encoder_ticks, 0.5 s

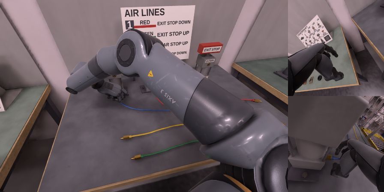R joints 111 15 -134 61 130 -89 172, 633 -149 27, 14 -11 -98, -57 -82 1, 15, tips 17 24 108, 26 68 109, 6 44 75, -13 40 67. L joints 43 141 -48 144 97 -32 39, 440 373 164, 0 0 -100, -100 -1 0, 38, tips 17 -9 123, 27 -84 125, 6 -44 75, -13 -40 67. Torso joints 584. Base. Head -28 42. Camera 125 -40 496, 66 -35 -67, -47 -88 0
3311,2219,523,2745,3524,1030,4009,15,17,24,108,26,68,109,6,44,75,-13,40,67,2540,3649,1502,3687,3152,1689,2487,38,17,-9,123,27,-84,125,6,-44,75,-13,-40,67,584,0,0,2048,1729,2525

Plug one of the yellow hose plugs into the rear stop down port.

3415,2216,479,2870,3588,1086,4011,15,17,24,108,26,68,108,6,44,75,-13,40,66,2541,3649,1503,3687,3154,1688,2485,38,17,-9,123,27,-84,125,6,-44,75,-13,-40,66,583,0,0,2048,1730,2526
